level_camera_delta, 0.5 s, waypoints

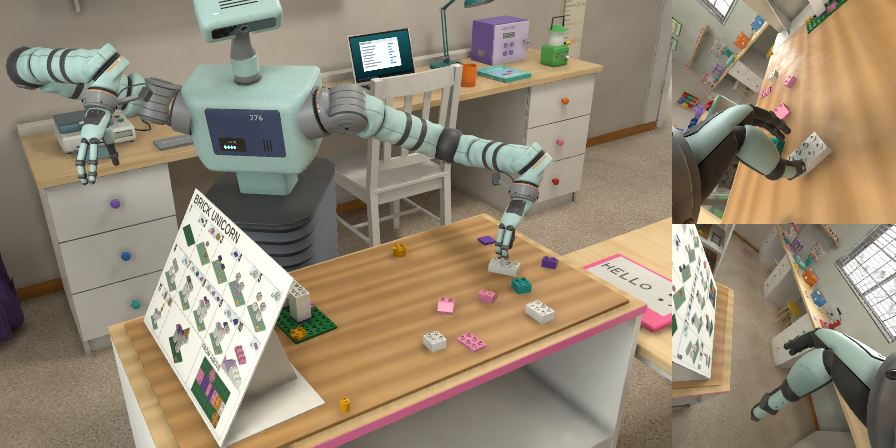R -467 466 1198, 0 100 -3, -20 -3 -98, 81, tips 13 -10 103, 18 89 104, 3 89 105. L 353 733 1307, -2 100 -3, 47 4 88, 41, tips 13 -13 104, 20 -66 105, 6 -66 105. Base. Camera 797, -2 45 89, 100 4 0

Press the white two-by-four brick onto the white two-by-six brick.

R500500500t500500500 L501526503501498498499t500499500i500500500m500499500 B500500500
